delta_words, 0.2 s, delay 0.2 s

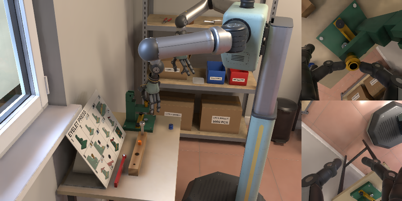R 193 741 1828, 0 100 0, 68 0 -74, 39, tips 0 -29 145, 23 102 129, 0 27 147, -23 102 129. L -9 801 1495, -21 97 13, -58 -23 78, 23, tips 0 23 129, 23 -78 145, 0 -18 131, -23 -77 145. Base. Camera 944, 1 47 88, 100 -1 0

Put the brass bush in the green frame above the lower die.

R right 0 close 1t500500500i500500500m500500500r500500500 L left 2 down 7 tipright 5 close 15t500493496i500500500m500512494r500500500 B500500500
